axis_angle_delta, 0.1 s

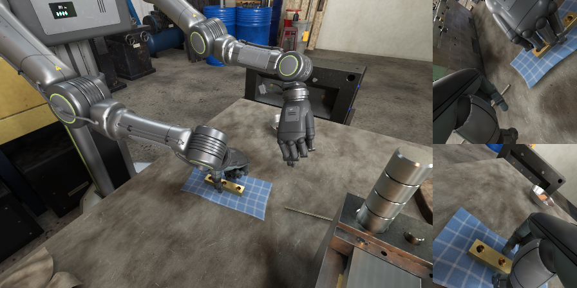R 699 -29 24, 0 0 -100, -11 99 0, 21, tips 18 29 148, 18 83 149, 8 52 88, -12 48 78, -25 47 71. L 851 111 99, 27 22 -94, -20 97 17, 19, tips 18 -30 148, 18 -82 149, 7 -51 88, -12 -48 79, -26 -46 71. Camera 951 -414 515, -47 65 -60, 82 57 -2

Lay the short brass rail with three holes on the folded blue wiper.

right position: -0.5 -0.3 2.6; gripper: 2.4; thumb: 0.0 -0.2 0.0; index: 0.0 0.2 0.0; middle: 0.0 0.0 0.0; ring: 0.0 0.0 0.0; little: 0.0 0.0 0.0
left position: 0.0 0.0 0.0; gripper: 1.9; thumb: 0.0 0.0 0.0; index: 0.0 0.0 0.0; middle: 0.0 0.0 0.0; ring: 0.0 0.0 -0.1; little: 0.0 0.0 0.0
